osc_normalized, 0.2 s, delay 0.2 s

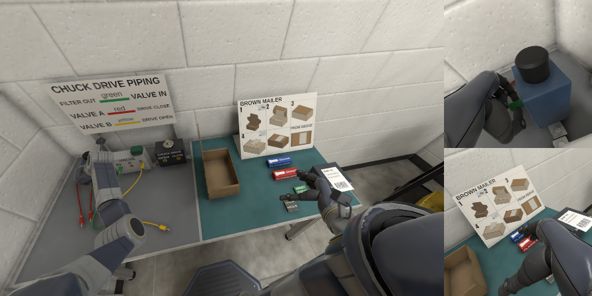R 312 -289 213, 64 47 -61, 60 -80 2, 96, tips 15 -12 123, 21 106 124, 4 106 125, -13 107 122, -28 104 102. L 616 475 38, 31 10 -95, 2 -99 -10, 2, tips 16 -35 105, 18 -57 107, 7 -46 63, -10 -44 56, -22 -42 51. Base. Camera 107 -15 675, 66 -14 -74, -20 -98 0

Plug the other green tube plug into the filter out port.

[-0.003, -0.001, 0.001, 0.000, 0.000, 0.000, -1.00, 0.000, 0.000, 0.000, 0.000, 0.000, 0.000, 0.000, 0.000, 0.000, 0.000, 0.000, 0.000, 0.000, 0.000, 0.000, 0.026, -0.004, 0.005, 0.000, 0.000, 0.000, 1.00, 0.000, 0.000, 0.000, 0.000, 0.000, 0.000, 0.000, 0.000, 0.000, 0.000, 0.000, 0.000, 0.000, 0.000, 0.000, 0.000, 0.000, 0.000]
